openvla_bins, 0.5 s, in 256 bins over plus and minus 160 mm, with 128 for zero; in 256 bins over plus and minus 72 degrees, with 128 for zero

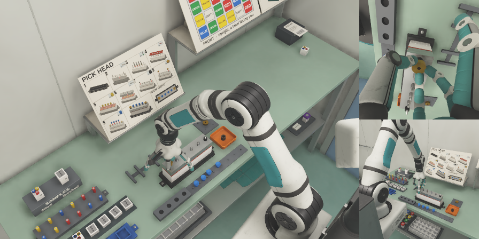R -42 169 1511, 1 64 77, 1 -77 64, 20, tips 0 -18 146, 89 -29 145, 11 15 146, -10 15 145, -89 -29 145. Camera 1409, 0 -63 -78

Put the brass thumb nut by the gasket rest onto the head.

128 128 128 128 192 206 9 128 128 128 128 128 128 128 128 128 128 128 128 128 128 128
